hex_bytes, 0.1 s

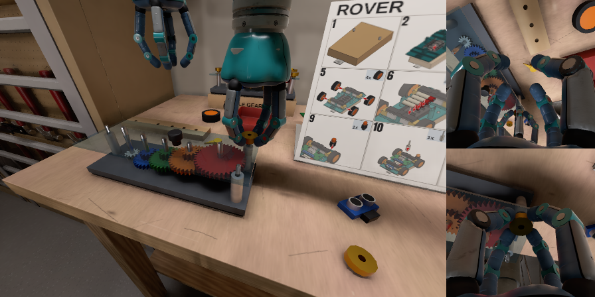R 40 115 218, 0 100 -1, 68 -1 -73, 22, tips 0 -17 124, 19 0 123, 0 18 124, -18 0 123. L -102 26 349, 0 100 0, -7 0 100, 36, tips 0 25 123, 24 0 123, 0 -25 123, -25 0 123. Base. Head 26 33. Camera 199, 0 55 84, 100 0 0

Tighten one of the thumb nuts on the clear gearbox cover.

800800800800800800F3780084B7E47C18007D88007C07D883C8007D7800800800800800800B66800800800800800800800800800800800800800800800800800
